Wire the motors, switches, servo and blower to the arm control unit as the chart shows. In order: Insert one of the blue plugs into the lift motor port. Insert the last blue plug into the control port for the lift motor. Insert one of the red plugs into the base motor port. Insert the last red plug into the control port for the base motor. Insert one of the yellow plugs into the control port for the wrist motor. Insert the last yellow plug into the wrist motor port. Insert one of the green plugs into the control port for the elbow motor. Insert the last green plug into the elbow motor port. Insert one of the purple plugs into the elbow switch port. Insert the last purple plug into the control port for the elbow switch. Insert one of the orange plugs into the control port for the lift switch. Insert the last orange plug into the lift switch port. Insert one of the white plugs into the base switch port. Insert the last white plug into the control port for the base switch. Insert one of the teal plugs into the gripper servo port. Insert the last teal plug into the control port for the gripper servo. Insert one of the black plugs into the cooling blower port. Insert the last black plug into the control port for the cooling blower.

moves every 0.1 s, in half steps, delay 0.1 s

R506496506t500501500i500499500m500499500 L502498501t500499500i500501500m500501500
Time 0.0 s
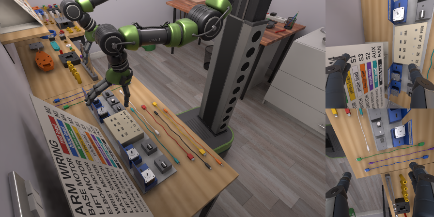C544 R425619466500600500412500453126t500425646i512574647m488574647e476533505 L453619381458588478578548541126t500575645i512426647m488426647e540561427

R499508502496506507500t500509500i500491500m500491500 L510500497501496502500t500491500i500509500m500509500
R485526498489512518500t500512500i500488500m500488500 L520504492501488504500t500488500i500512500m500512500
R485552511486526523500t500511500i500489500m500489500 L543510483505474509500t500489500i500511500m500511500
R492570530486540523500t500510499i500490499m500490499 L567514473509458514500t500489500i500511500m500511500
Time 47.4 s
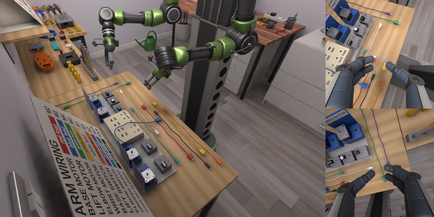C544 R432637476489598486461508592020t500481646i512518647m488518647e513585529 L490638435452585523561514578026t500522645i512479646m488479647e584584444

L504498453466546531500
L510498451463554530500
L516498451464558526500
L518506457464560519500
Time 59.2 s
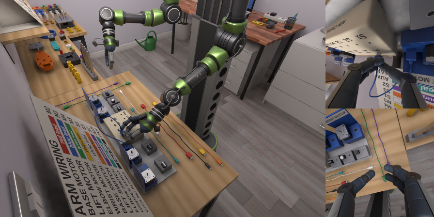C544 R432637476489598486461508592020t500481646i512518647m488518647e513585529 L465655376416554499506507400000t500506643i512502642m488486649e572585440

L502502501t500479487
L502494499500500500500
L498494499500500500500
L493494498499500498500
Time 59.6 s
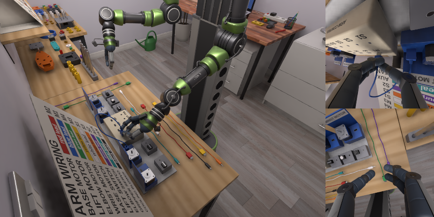C544 R432637476489598486461508592020t500481646i512518647m488518647e513585529 L465655376416554499506507400000t500506643i512502642m488486649e573585441

L494498500t500484491i500506497m500524489
Lt500489495i500501500m500519492
L501504502t500492497i500499501m500517493
L502504501
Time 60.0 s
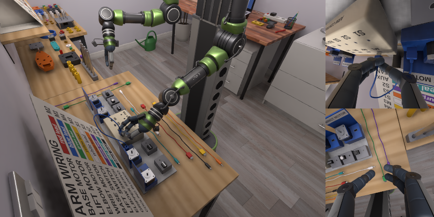C544 R432637476489598486461508592020t500481646i512518647m488518647e513585529 L464655375416555499506507400000t500506643i512501643m488486649e572585440

L502506501t500489495i500502499m500519492
L502508501t500486493i500504498m500521491
L502510501t500484491i500506496m500523489
Lt500482490i500508496m500526488
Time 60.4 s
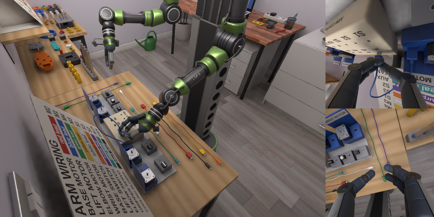C544 R432637476489598486461508592020t500481646i512518647m488518647e513585529 L464655375416554499506507400000t500506644i512501643m488486649e572585440

L504510501t500480488i500510495m500528487
L504510501t500479487i500511494m500529486
hold
hold
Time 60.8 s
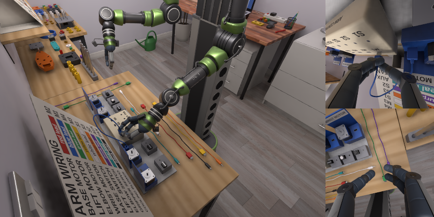C544 R432637476489598486461508592020t500481646i512518647m488518647e513585529 L464655375416554499506507400000t500505643i512502642m488486649e572585440

L504502501
L504494501500500500500
L507494502
L509496501501500498500t500481489i500508496m500527487
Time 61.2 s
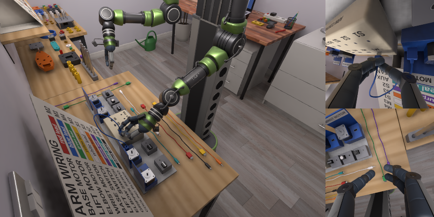C544 R432637476489598486461508592020t500481646i512518647m488518647e513585529 L464655375416554499506507400000t500505643i512502642m488486649e572585440

Lt500486493i500504498m500522490
L505500503t500492497i500499501m500518493
L502502501
L502506501t500490495i500501499m500518492
